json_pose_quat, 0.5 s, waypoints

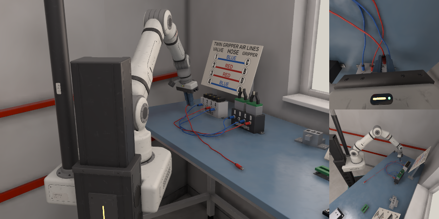R 711 -124 75, 20 -15 -97, 61 79 0, 11. Base. Camera -984 -328 539, 94 19 -28, 19 -98 -2
{"arm": {"position": [0.711, -0.124, 0.075], "rotation": [0.121, 0.319, 0.939, -0.039], "gripper": 0.011}, "base": [0.000, 0.000, 0.000]}

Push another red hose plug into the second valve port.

{"arm": {"position": [0.744, -0.164, 0.053], "rotation": [0.117, 0.425, 0.896, -0.053], "gripper": 0.000}}
